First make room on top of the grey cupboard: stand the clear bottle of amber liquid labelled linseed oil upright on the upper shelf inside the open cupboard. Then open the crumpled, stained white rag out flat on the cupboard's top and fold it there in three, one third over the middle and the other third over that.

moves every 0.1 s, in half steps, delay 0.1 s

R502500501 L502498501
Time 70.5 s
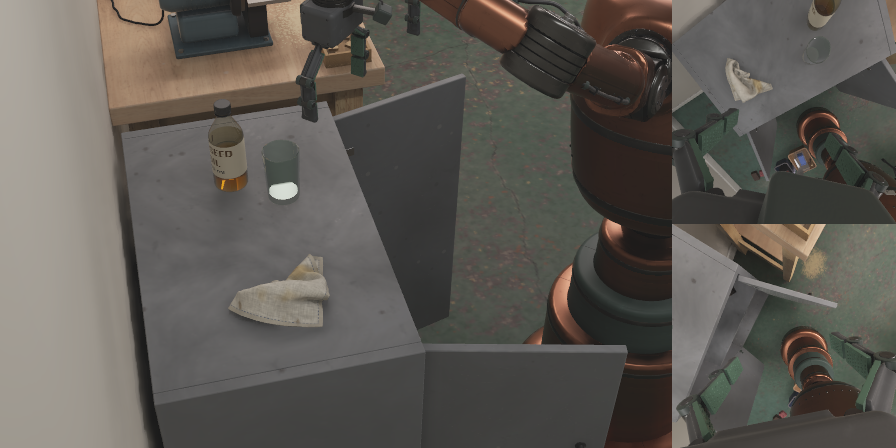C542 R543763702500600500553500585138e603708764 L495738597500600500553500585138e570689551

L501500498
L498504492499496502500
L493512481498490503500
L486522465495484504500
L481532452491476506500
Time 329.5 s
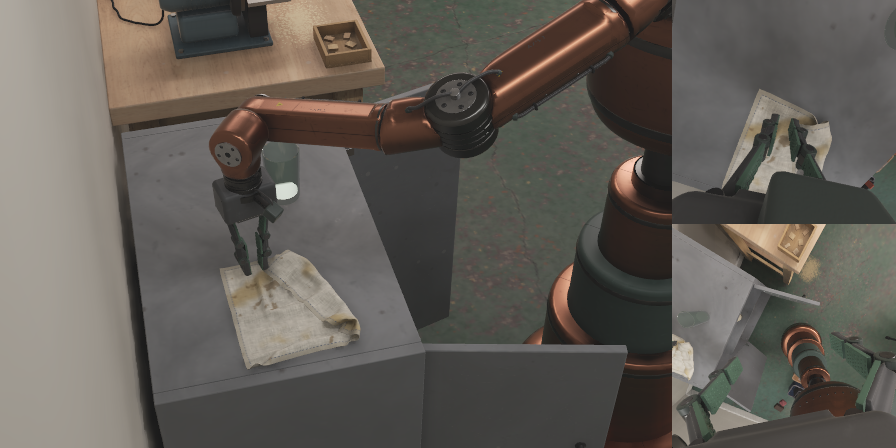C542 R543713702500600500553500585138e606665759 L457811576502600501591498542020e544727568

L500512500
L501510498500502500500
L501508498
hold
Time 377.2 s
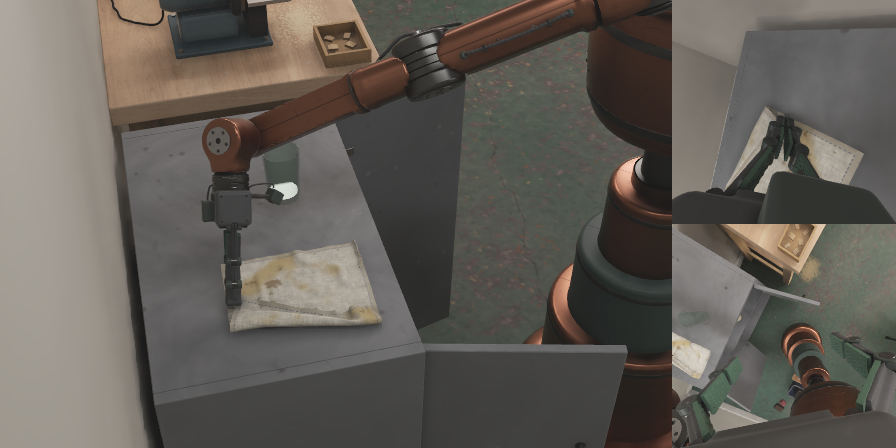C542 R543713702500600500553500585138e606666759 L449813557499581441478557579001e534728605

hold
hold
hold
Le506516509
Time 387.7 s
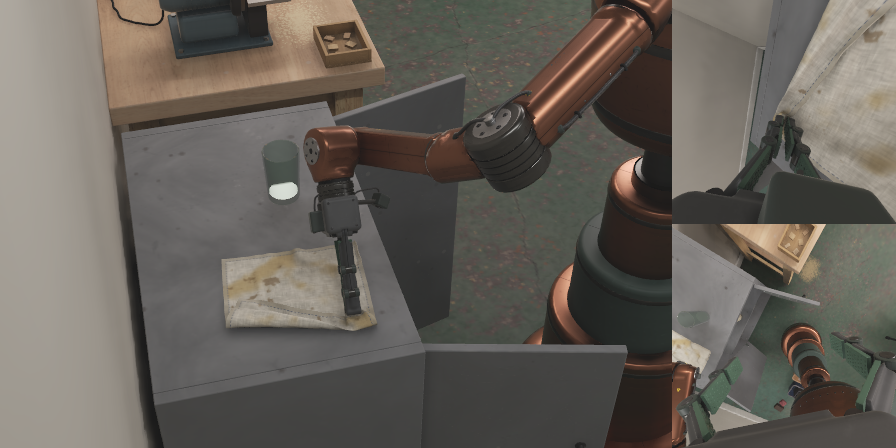C542 R543713702500600500553500585138e606666759 L500813551513575435487566574006e559727547

L500502504500500500497
hold
L500500500500500500505
L500500500499500502495
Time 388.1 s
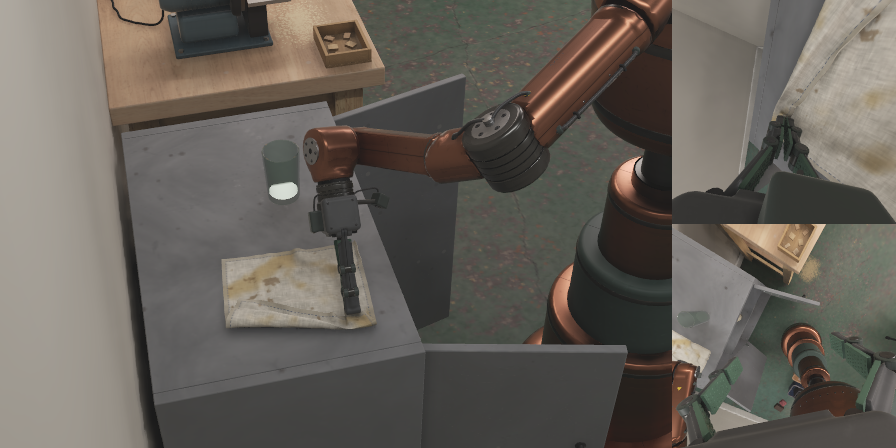C542 R543713702500600500553500585138e606666759 L500813552513575435487566574005e559727547

hold
L502498501
hold
hold
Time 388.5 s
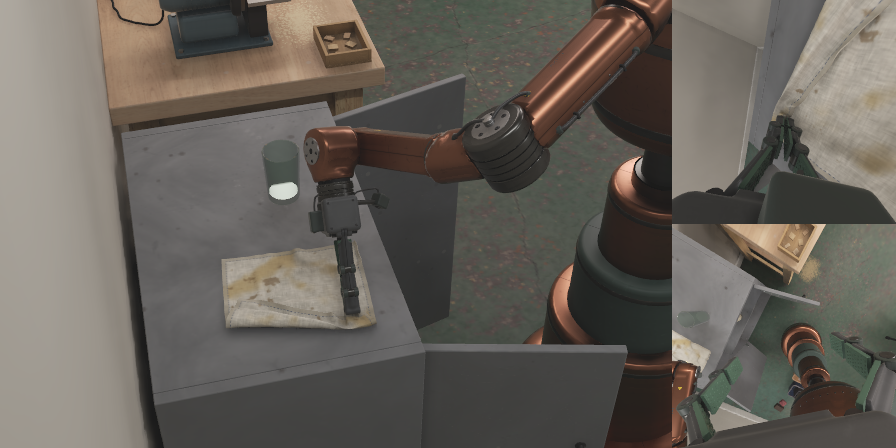C542 R543713702500600500553500585138e606666759 L500813552512575434486567573001e559728547

hold
hold
hold
hold
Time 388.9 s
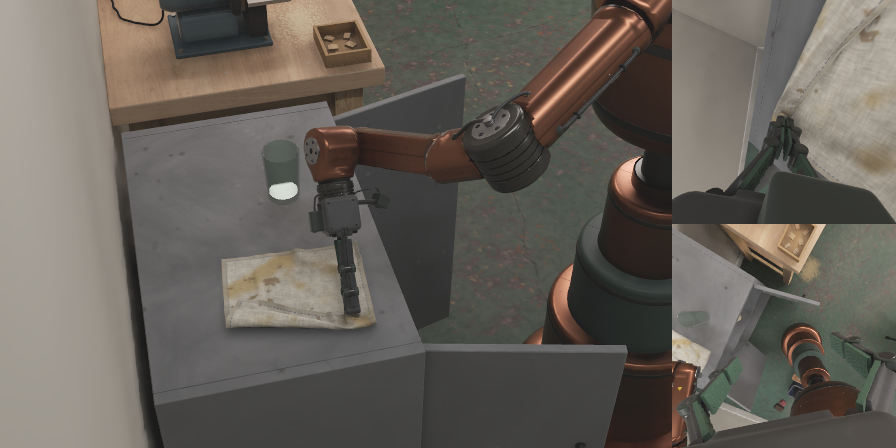C542 R543713702500600500553500585138e606666759 L500813552512575434486567573005e559727547

hold
hold
hold
hold
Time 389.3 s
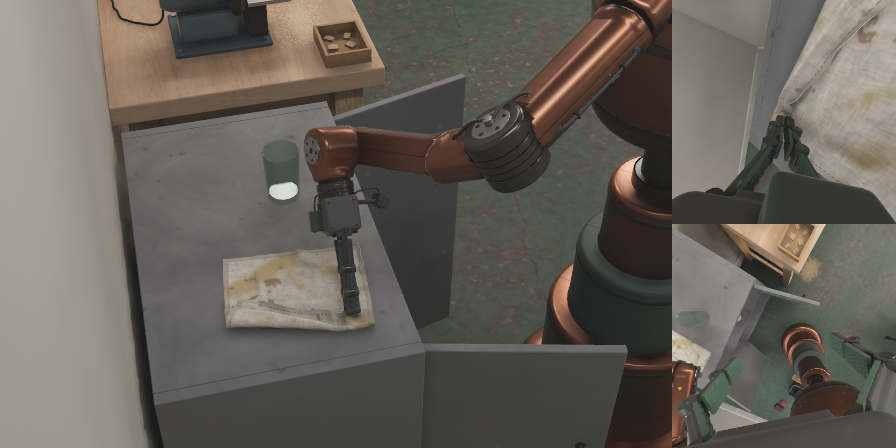C542 R543713702500600500553500585138e606666759 L500813552512574434486567573000e559727547

hold
hold
hold
hold
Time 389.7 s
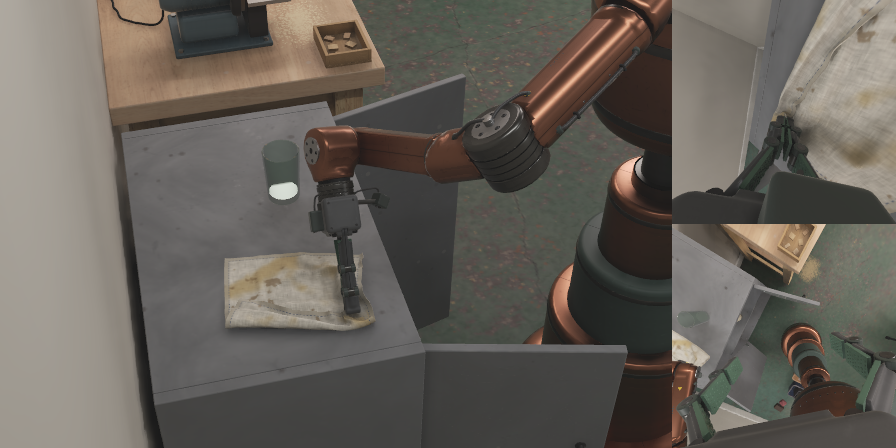C542 R543713702500600500553500585138e606666759 L500813551512574434486567573005e559728547

hold
hold
hold
hold
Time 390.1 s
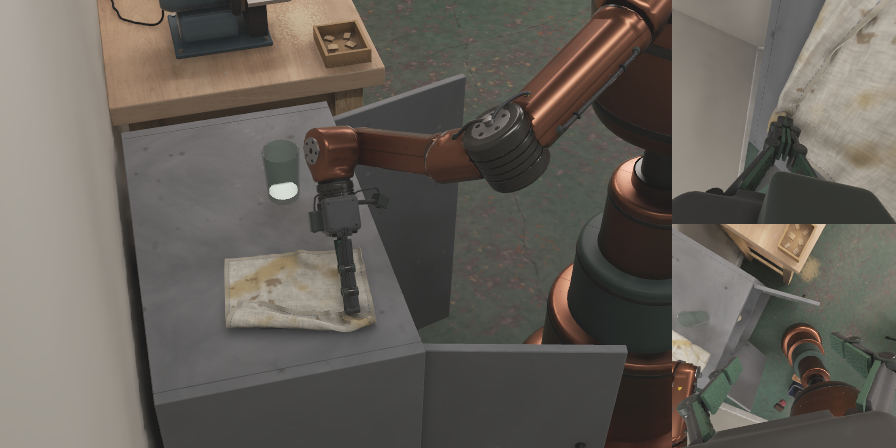C542 R543713702500600500553500585138e606666759 L500813552512575434486567573003e559727547

hold
hold
hold
hold
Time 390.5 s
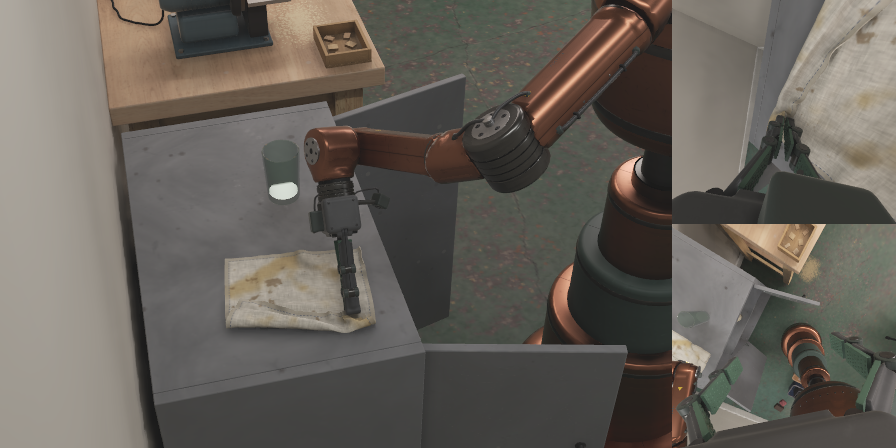C542 R543713702500600500553500585138e606666759 L500813552512574434486567573000e559728547

hold
hold
hold
hold
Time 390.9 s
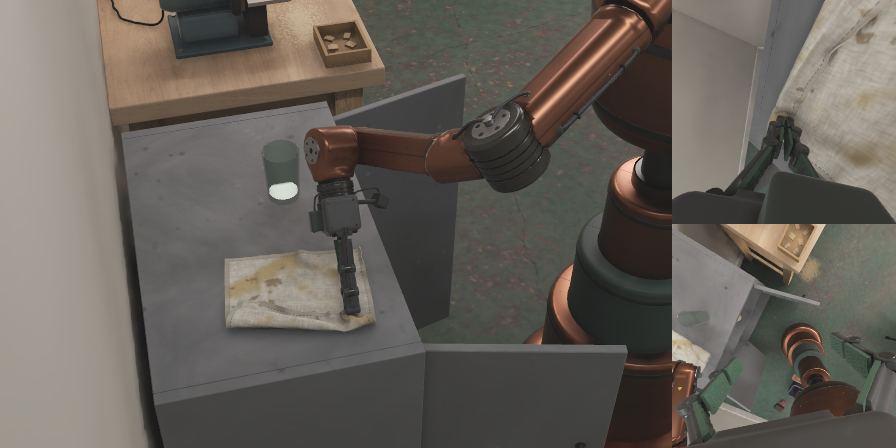C542 R543713702500600500553500585138e606666759 L500813552512575434486567573003e559727547

hold
hold
hold
hold
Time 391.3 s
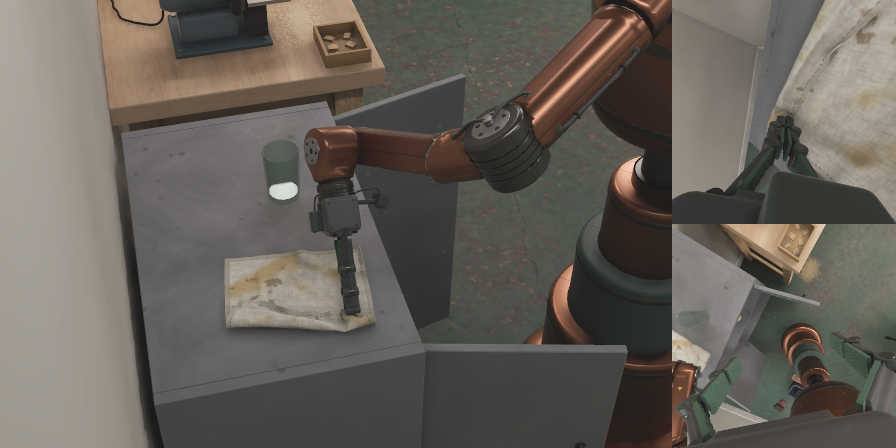C542 R543713702500600500553500585138e606666759 L500813552512574434486567573005e559727547

hold
hold
hold
hold
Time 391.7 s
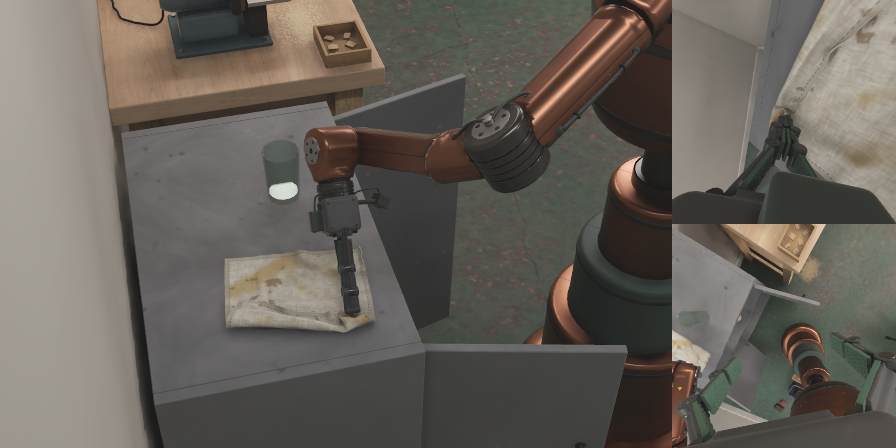C542 R543713702500600500553500585138e606666759 L500813552512575434486567573000e559727547

hold
L502496501
L502492504
L500484507
L499478509503500499530
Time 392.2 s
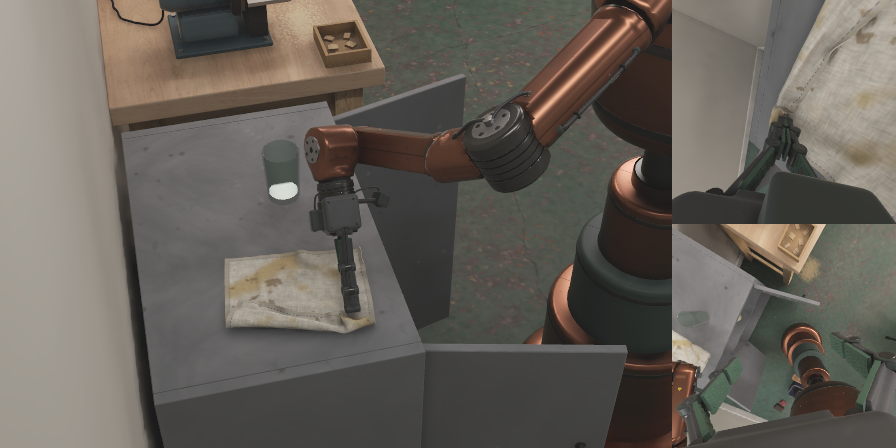C542 R543713702500600500553500585138e606666759 L500812552512575434486567573000e559727547

L497474508509500501500
L500472504518502502500
L500472500526502504500
L498472499530502505500
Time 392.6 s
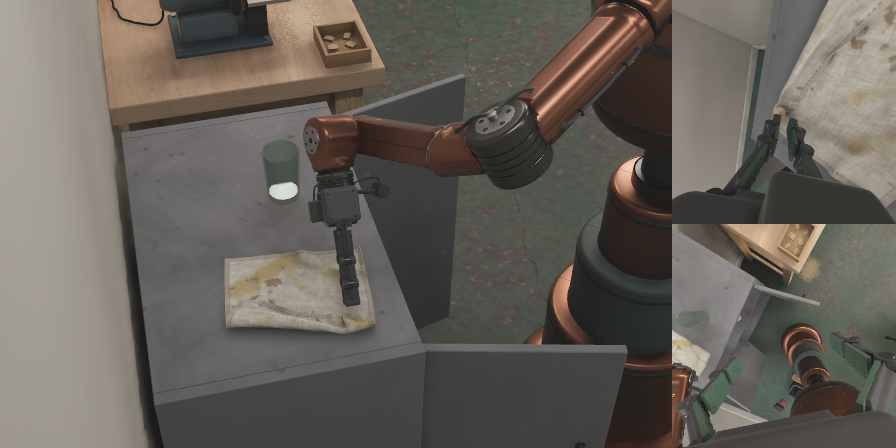C542 R543713702500600500553500585138e606666759 L500808553511580441486560579023e560722543

L497474498531502503500
L495476497531502503500e523438460
L494480494528502504500
L495482492526502504500
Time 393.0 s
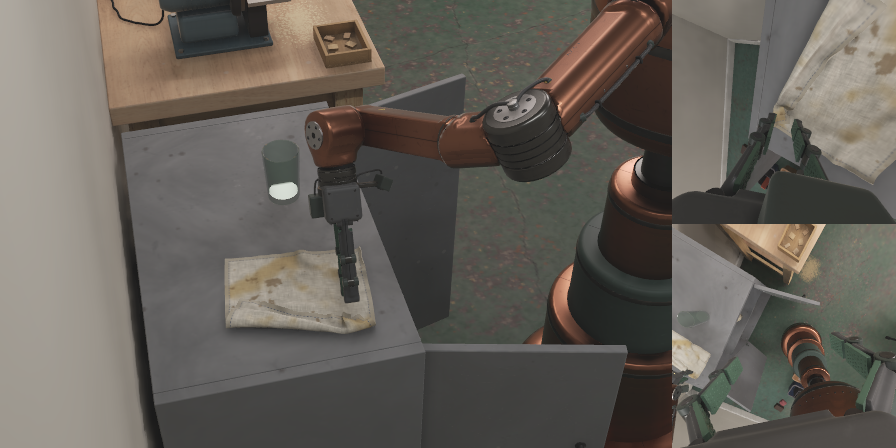C542 R543713702500600500553500585138e606666759 L499803552508590457486544589030e565711535

L496486495519502503500
L496490495515502502500
hold
L498498499
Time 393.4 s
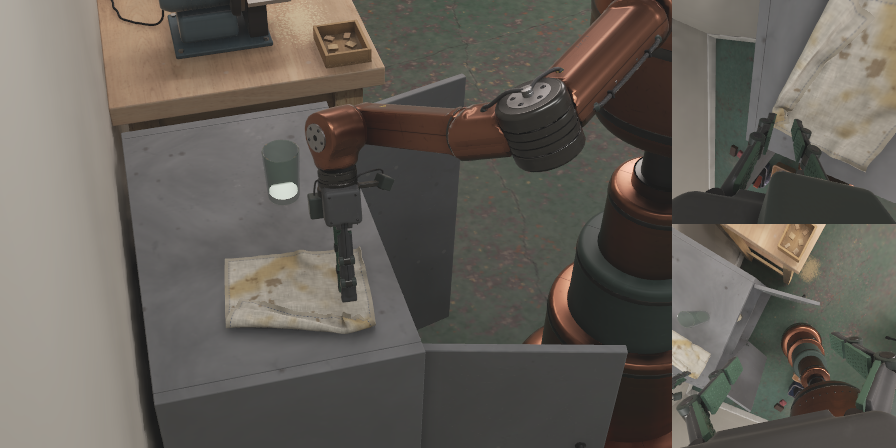C542 R543713702500600500553500585138e606666759 L498802551505594466486534593030e567706532

hold
hold
hold
L503500502504500500490
L506500506509500501500
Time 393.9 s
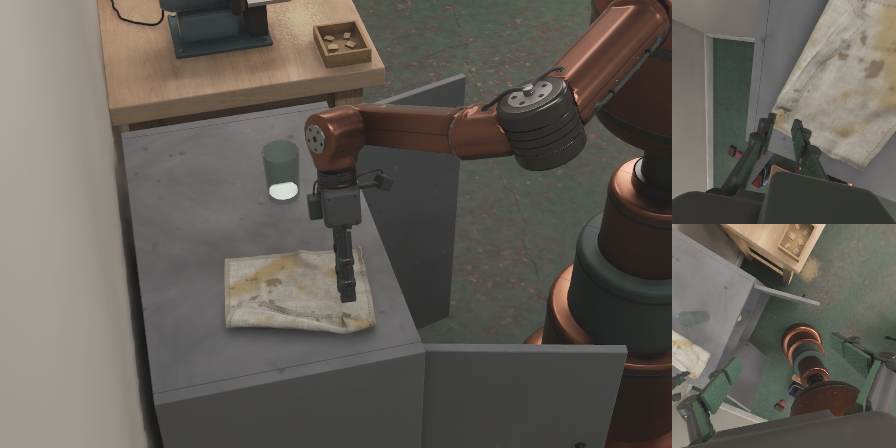C542 R543713702500600500553500585138e606666759 L498802551505594467486534593030e567706532

L509502508515500502500
L512506510519500503500
L514512511524500503500
L513516513527500505500
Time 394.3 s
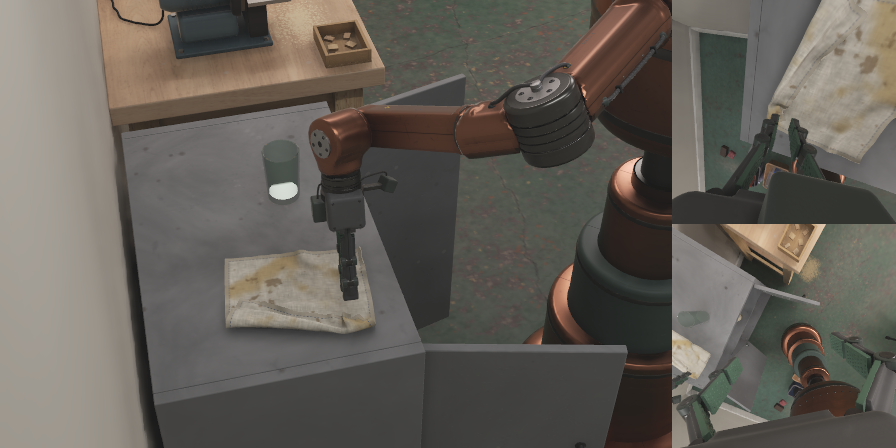C542 R543713702500600500553500585138e606666759 L500803553504597477486523596020e570702530

L510518514530502505500
L510520511530502505500
L505522508524502503500
L504528505517500503500
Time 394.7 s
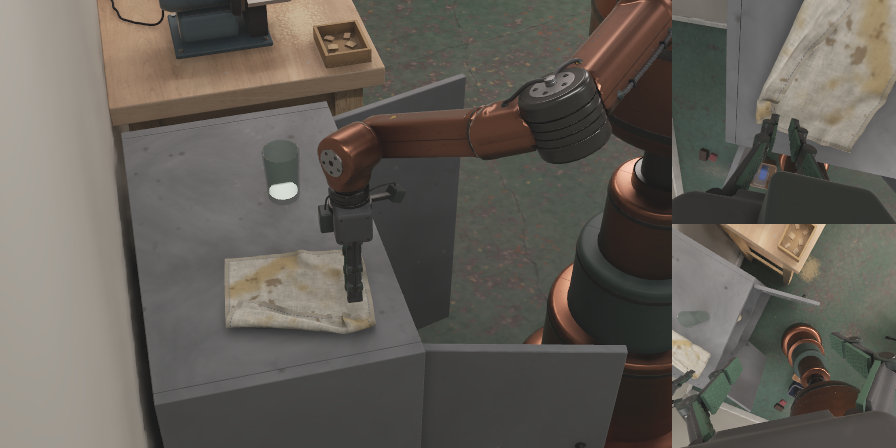C542 R543713702500600500553500585138e606666759 L501807555501600494486506599020e574699527

L504530505
L503530502
L503522502
L502516501
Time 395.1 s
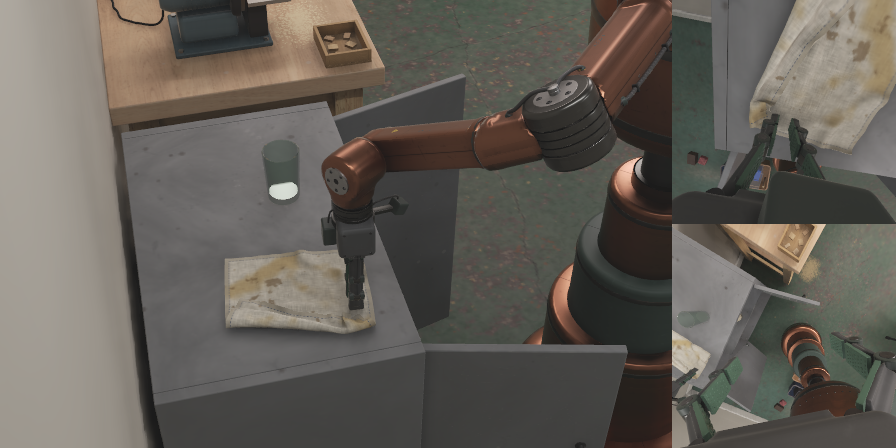C542 R543713702500600500553500585138e606666759 L502812555500600498486502599020e575703527

L502508501500500500500
hold
hold
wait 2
L502502501
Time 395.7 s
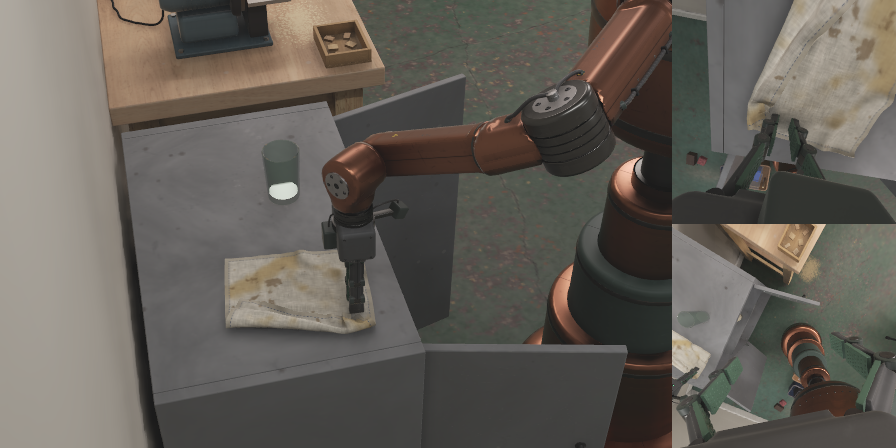C542 R543713702500600500553500585138e606666759 L502813555500600498486502599020e575704527

L502504501
L500506500
L500506500
L500506500
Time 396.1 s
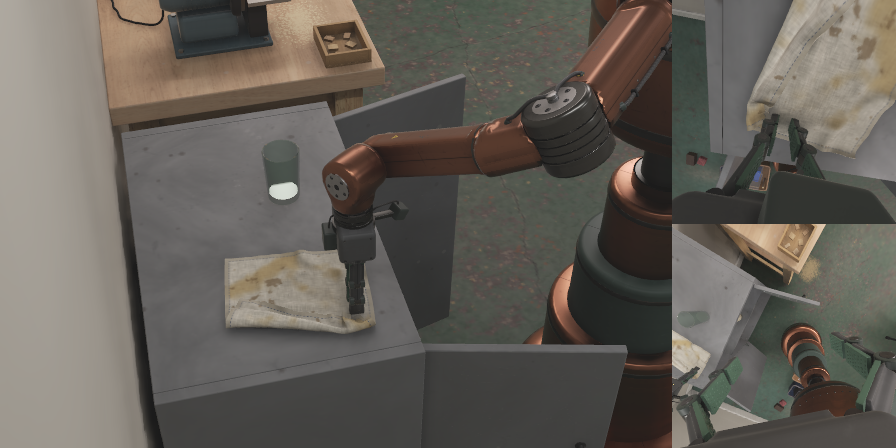C542 R543713702500600500553500585138e606666759 L502814555500600498486502599020e575705527

hold
hold
hold
L502504497
L503504495500500500508
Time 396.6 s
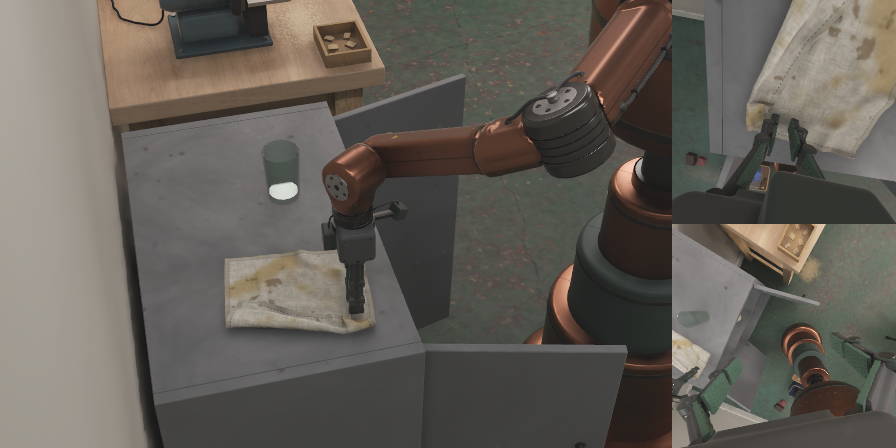C542 R543713702500600500553500585138e606666759 L502814555500600498486502599020e575705527

L503504492
L503506492500500500515
L503506492
L503506492500500500510
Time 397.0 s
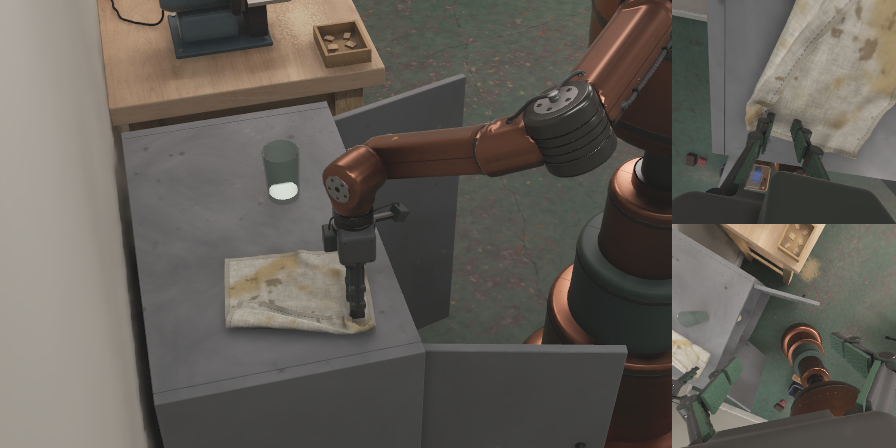C542 R543713702500600500553500585138e606666759 L502814554500600498487502599037e575704527

L503506492
L503506492498500499509
L503506492
L502506494500498500508
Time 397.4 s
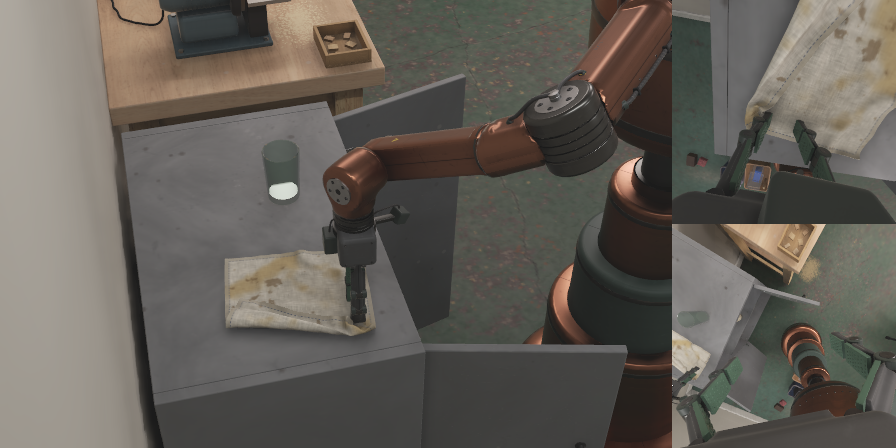C542 R543713702500600500553500585138e606666759 L502814553500600498487502599050e575704526

L503506492
L503506495500500500507
L504506493
L503504495500500500507
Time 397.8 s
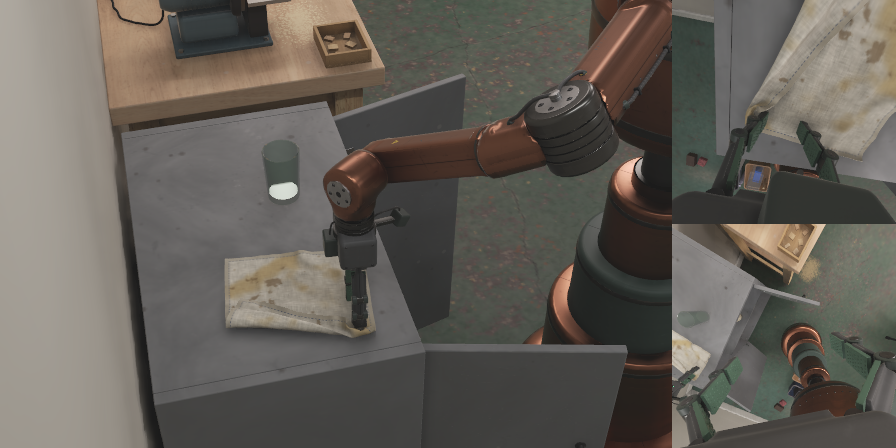C542 R543713702500600500553500585138e606666759 L502814552500600498487502599063e576704526

L504506493
L502506494500500500507
hold
L503506495500500500506
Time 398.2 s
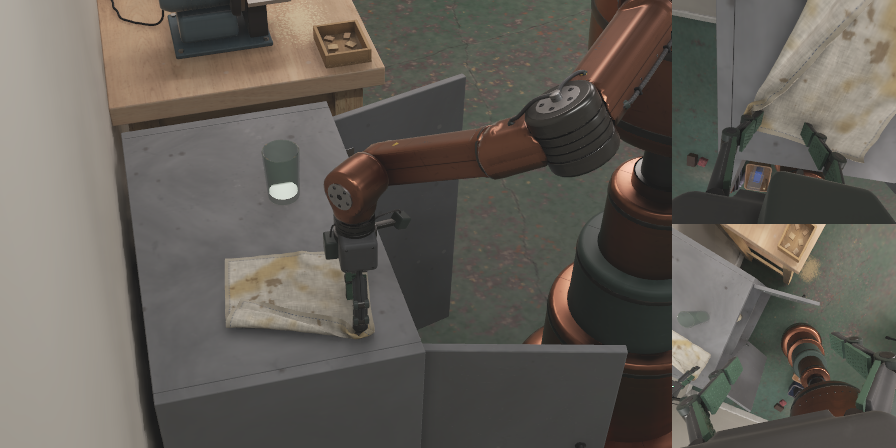C542 R543713702500600500553500585138e606666759 L502815551500600498487502599078e576704526

L503506495
L502504494500500500505
L502506494
L502506494500500500505
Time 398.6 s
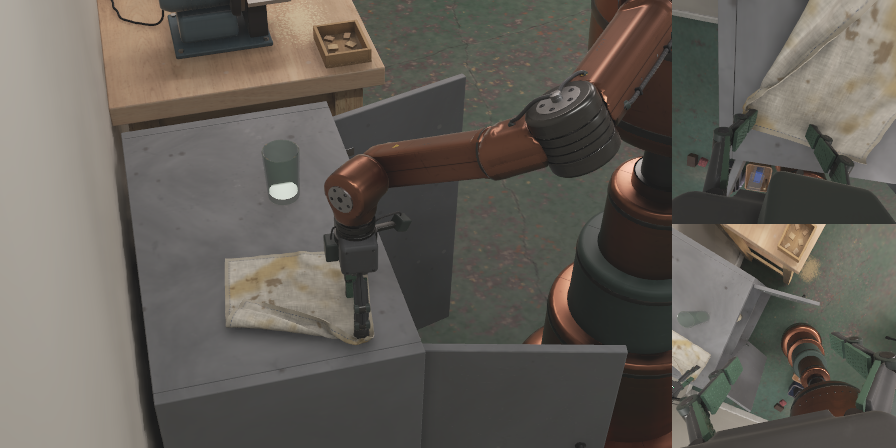C542 R543713702500600500553500585138e606666759 L503815550500600498487502599091e576704526

hold
L502504497500500500505
L503506495
L500504496500500500504
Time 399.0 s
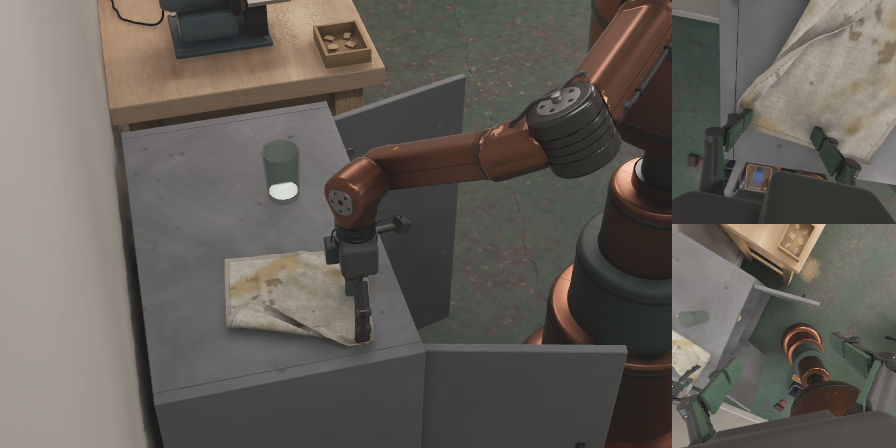C542 R543713702500600500553500585138e606666759 L503816549500600498487501599106e577704526

L502506494
L500504496500500500504
hold
L501504498498500499503
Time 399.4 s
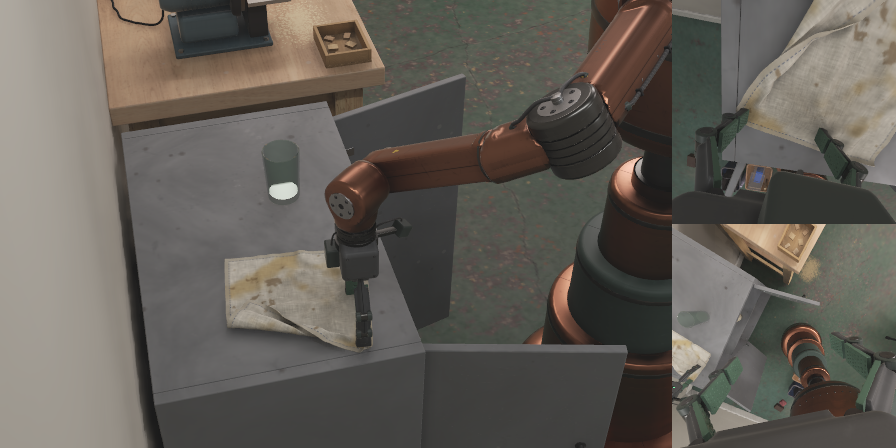C542 R543713702500600500553500585138e606666759 L503817548500600499487501599114e577704526

L502504497
L499504497499500502504
L500506496
L500504496500500500503
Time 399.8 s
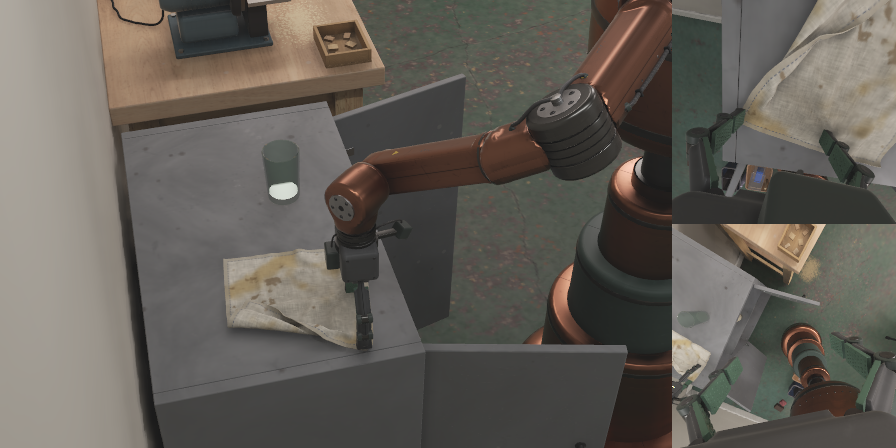C542 R543713702500600500553500585138e606666759 L503817548500600499487501599123e577705526

L500504496498500499500
L499502497498500499503
L502504497
L502502497499500502503
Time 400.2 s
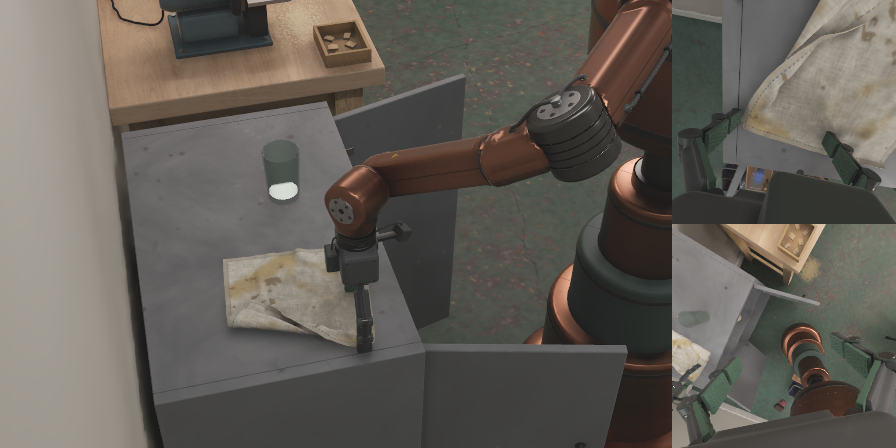C542 R543713702500600500553500585138e606666759 L503818547500600499487501599133e577706526

L502504497
hold
hold
L501502498498498499500
hold
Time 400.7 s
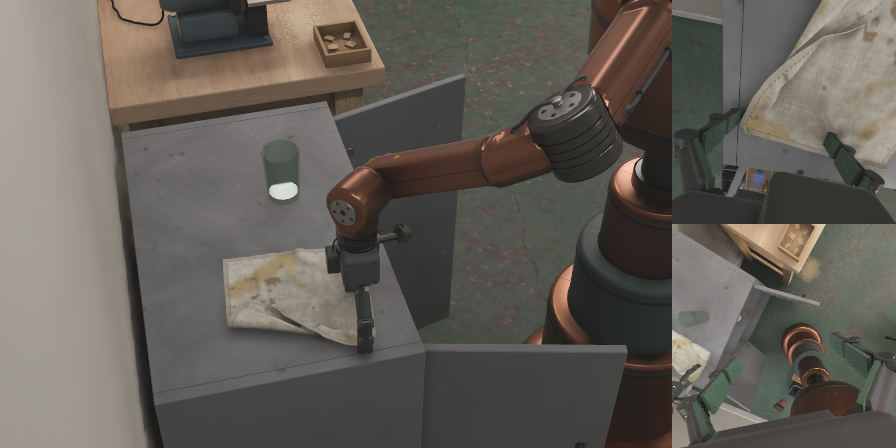C542 R543713702500600500553500585138e606666759 L503818547500600499487501599134e577706526

hold
hold
L500498500
L500492500
L500484500
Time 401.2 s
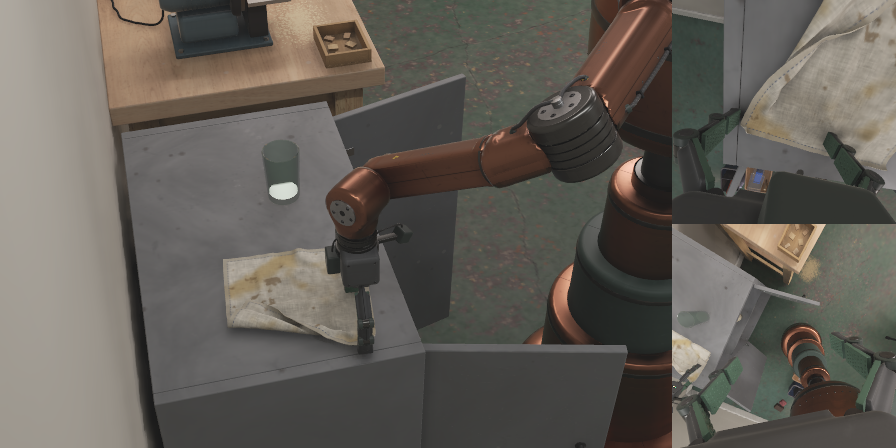C542 R543713702500600500553500585138e606666759 L503818547500600499486501599134e577705526

L500478500500502500490
L502470501
L502468501500500500476
L502464501500502500500
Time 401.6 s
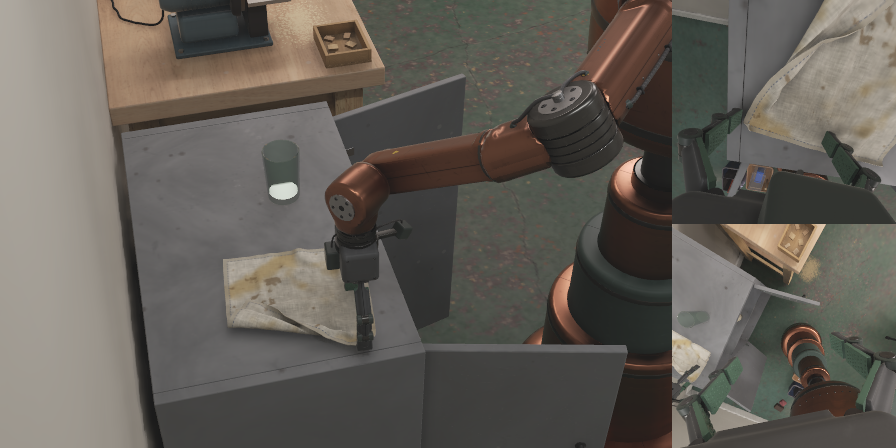C542 R543713702500600500553500585138e606666759 L503814547500600499487501599122e577701525

L498466499500504500479
L497466493500508500500
L498468489500508500479
L498470485500510500500
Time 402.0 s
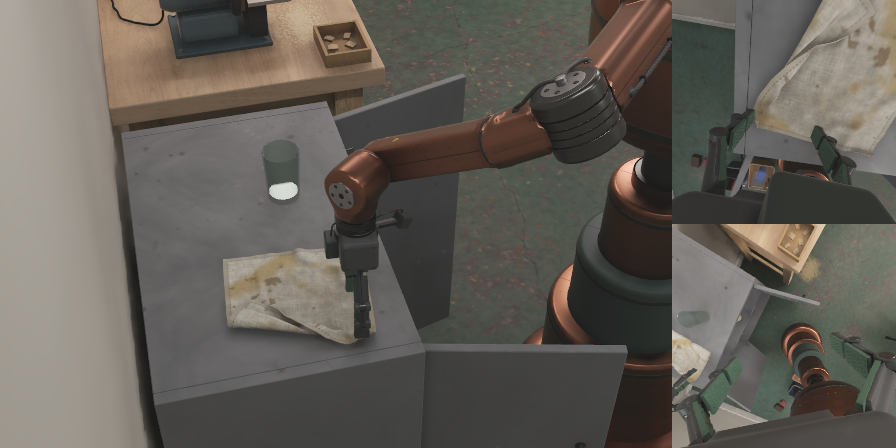C542 R543713702500600500553500585138e606666759 L503809546500600498489502599093e577695525

L496474481501510498479
L496482476501512498500
L495490473501512498479
L498496470500512500500
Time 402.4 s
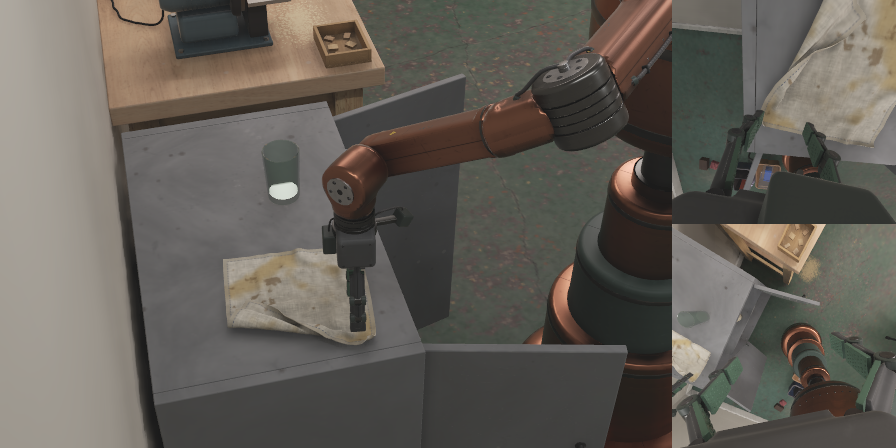C542 R543713702500600500553500585138e606666759 L502805542500600499496501600066e577692525

L499500468500512500479
L499502471500510500500
L499504476500510500481
L500504481
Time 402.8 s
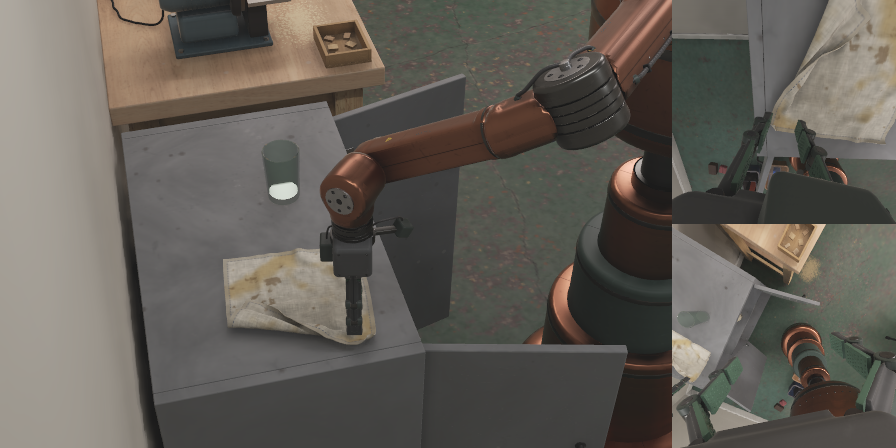C542 R543713702500600500553500585138e606666759 L501805536500600499504501600033e578692525

L500504486500506500500
L500502493
hold
hold
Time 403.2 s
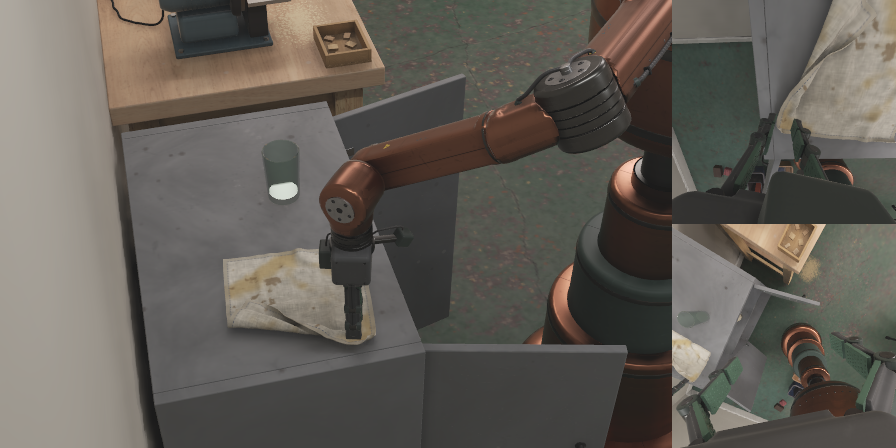C542 R543713702500600500553500585138e606666759 L501806535500600499506501600028e578693525

hold
hold
hold
L499498502
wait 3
L503500499500498500500
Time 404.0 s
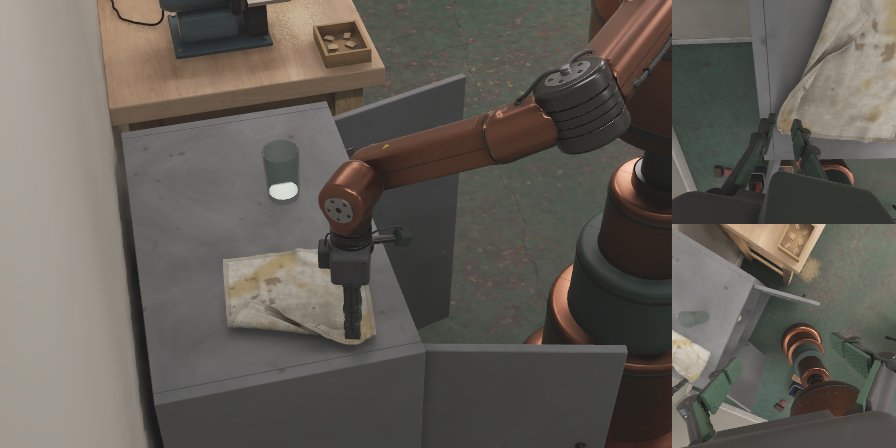C542 R543713702500600500553500585138e606666759 L501805535500600499506501600028e578693525

L506502499500496500500
L508506498500494500500
L510510499502492501500
L508516498502490501500
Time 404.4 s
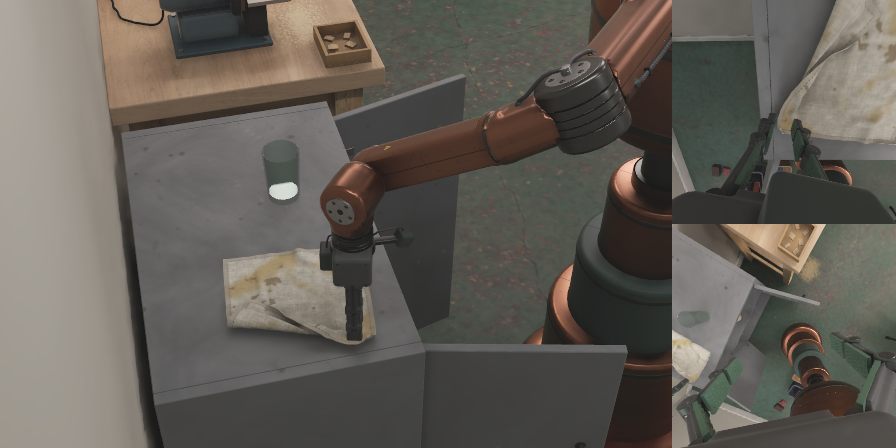C542 R543713702500600500553500585138e606666759 L502806534500600500503500600028e578693524

L507522500500490500500
L504526500
L502526501
L500520500
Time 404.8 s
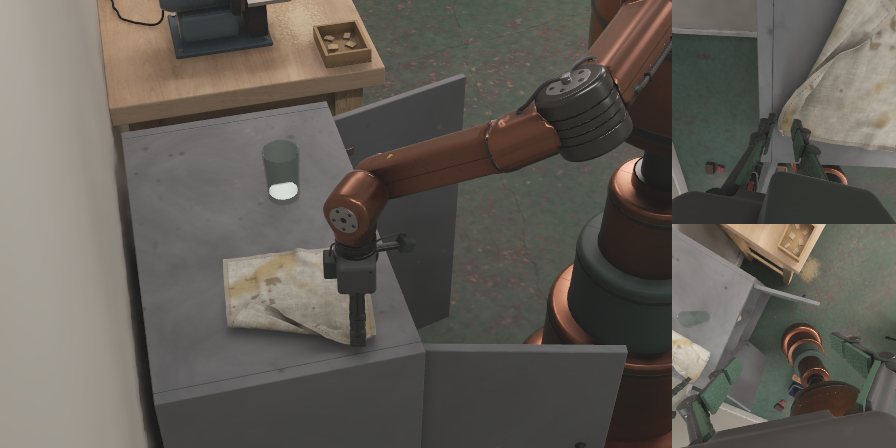C542 R543713702500600500553500585138e606666759 L503811534500600500499500600028e578697524

L503514499
L502508501
hold
hold
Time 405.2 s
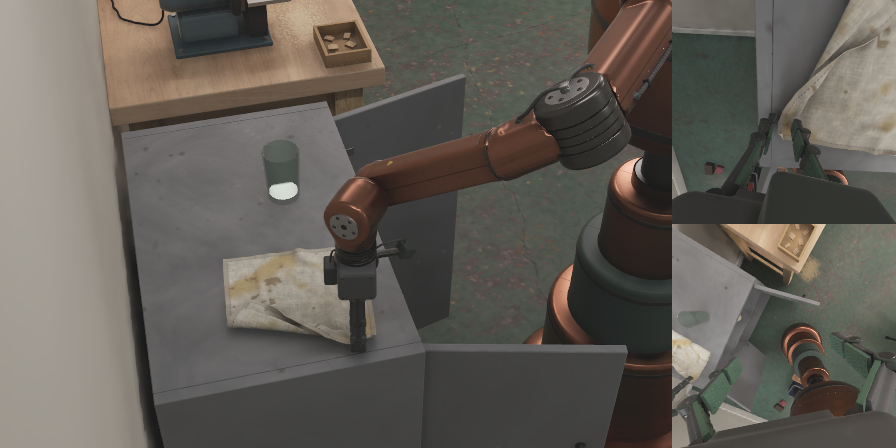C542 R543713702500600500553500585138e606666759 L503813534500600500499500600028e579699524

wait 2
L503500499
L502502501
L502504501
L500506500
L500506500
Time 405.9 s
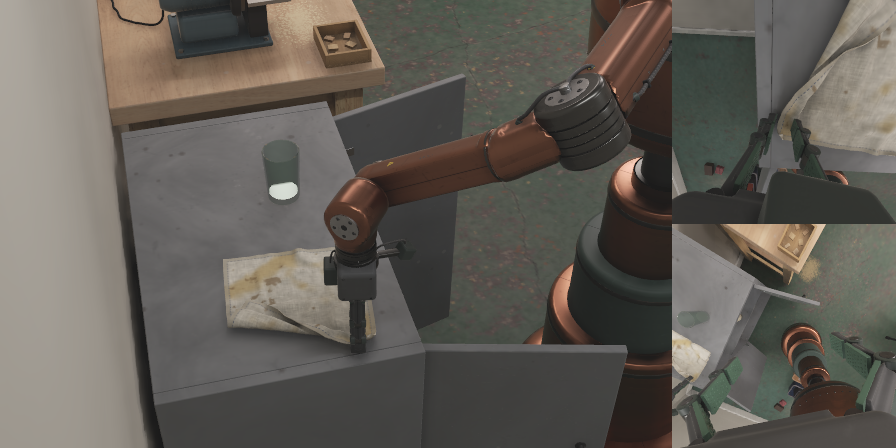C542 R543713702500600500553500585138e606666759 L503813534500600500499500600028e579700524

L502506501
L503508499
L502506501500498500494
L502506501
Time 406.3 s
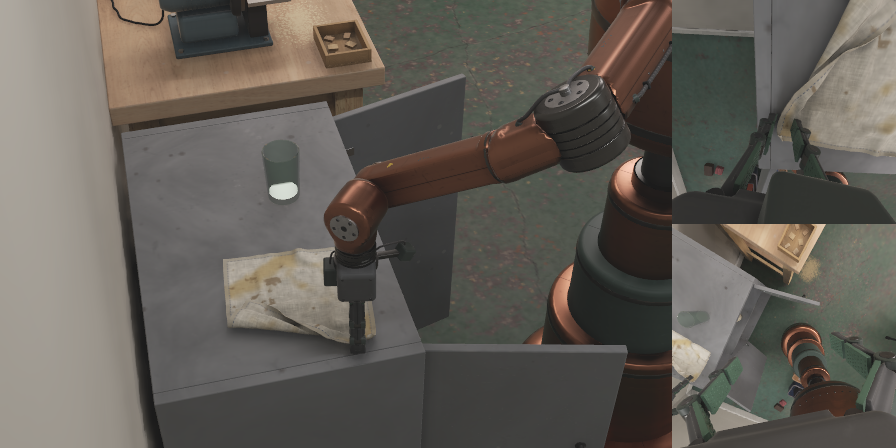C542 R543713702500600500553500585138e606666759 L503814534500600500499500600028e579701524

L502506504500500500489
L503504507
L503504507500500500494
L504504509
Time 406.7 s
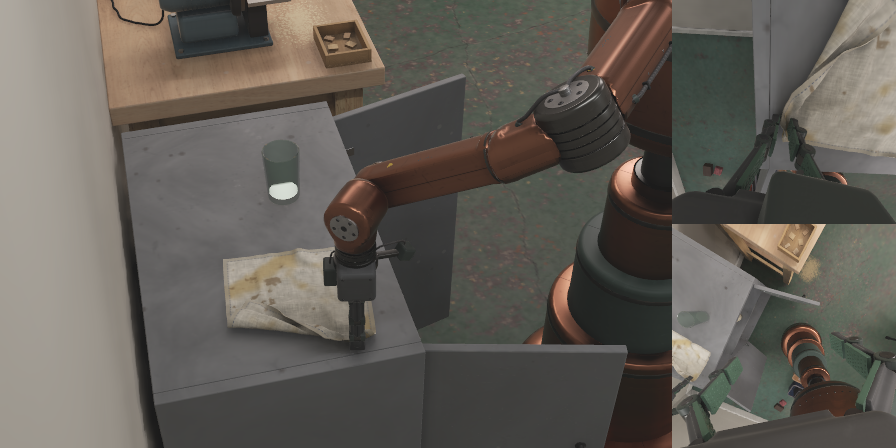C542 R543713702500600500553500585138e606666759 L503814535500600500499500600010e579701524

L502504508500500500497
L502504508
L502504508500500500495
L504504509
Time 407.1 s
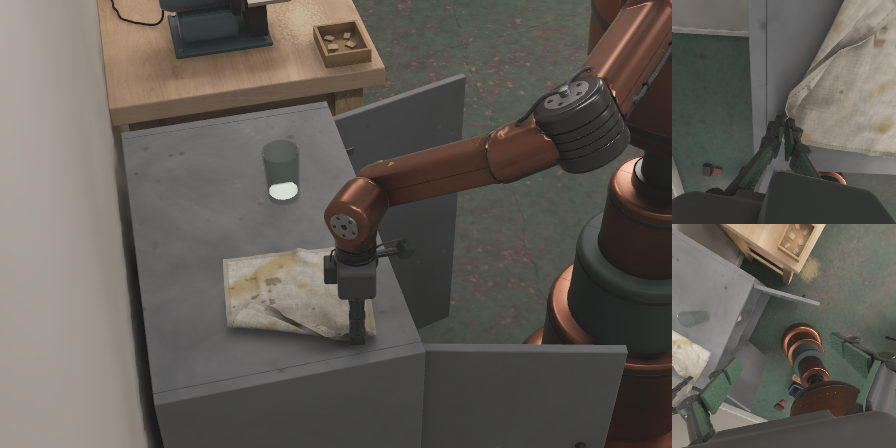C542 R543713702500600500553500585138e606666759 L503814536500600500499500600004e578701524

L502504508
L503504507
hold
hold
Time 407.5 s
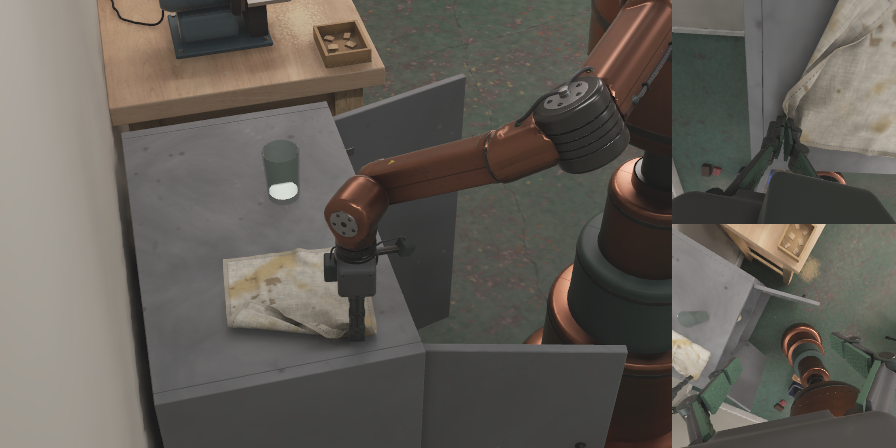C542 R543713702500600500553500585138e606666759 L503814538500600500498500600002e578701524

hold
hold
hold
hold
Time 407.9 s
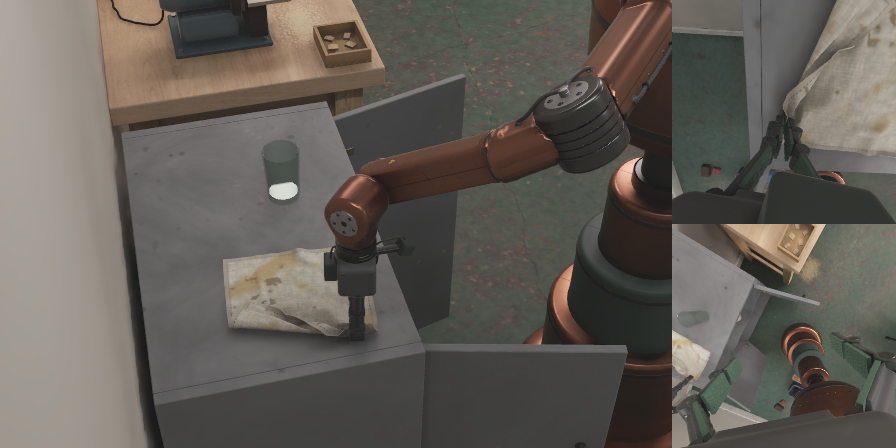C542 R543713702500600500553500585138e606666759 L503814538500600501498499600003e578701524

L502506501
hold
hold
hold
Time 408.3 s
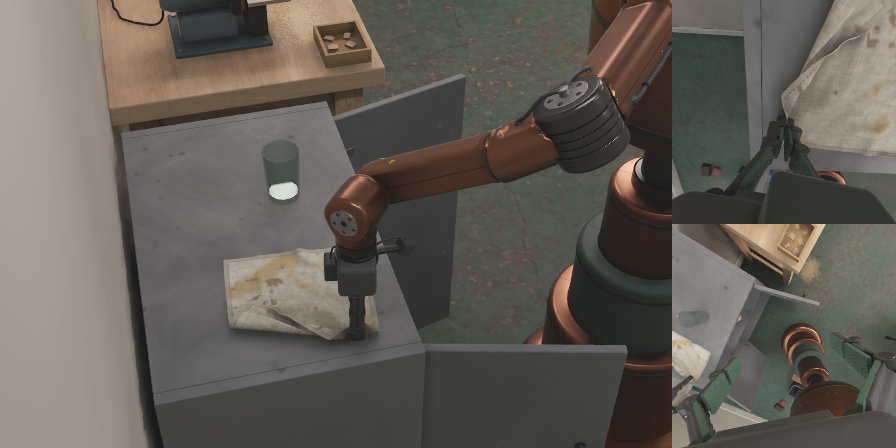C542 R543713702500600500553500585138e606666759 L503814538500600500498500600005e578701524

hold
hold
hold
hold
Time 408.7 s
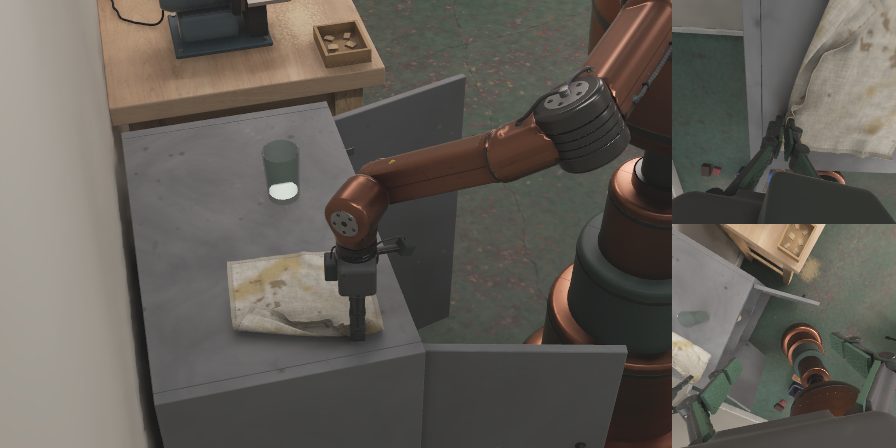C542 R543713702500600500553500585138e606666759 L503814538500600500499500600003e578701524

hold
hold
hold
hold
